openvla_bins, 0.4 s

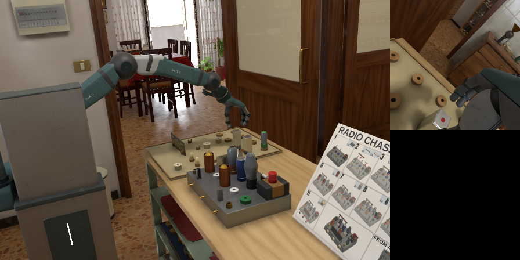R 179 -26 1562, 8 94 32, 92 -20 35, 50, tips 15 14 125, 21 79 126, 4 79 125. Base. Camera 1422, -8 -94 -32

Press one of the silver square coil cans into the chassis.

128 139 132 128 128 128 133 128 128 128 128 128 128 128 128 128 128 128 128
